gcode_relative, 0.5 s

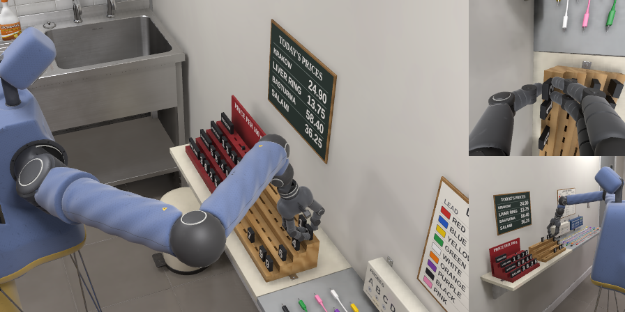R 765 -488 149, 41 -3 -91, -91 7 -41, 13, tips 0 -17 177, 15 18 178, -15 18 178. Base. Camera -111 -1680 1449, 38 72 -58, 89 -46 1

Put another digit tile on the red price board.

G91 G1 X-0.8 Y0.0 Z18.4 A0.0 B0.0 C0.0 S0.0
M100 (thumb) 0.0 11.6 -5.6
M100 (index) 0.0 -11.3 -4.9
M100 (middle) 0.0 -11.4 -4.1
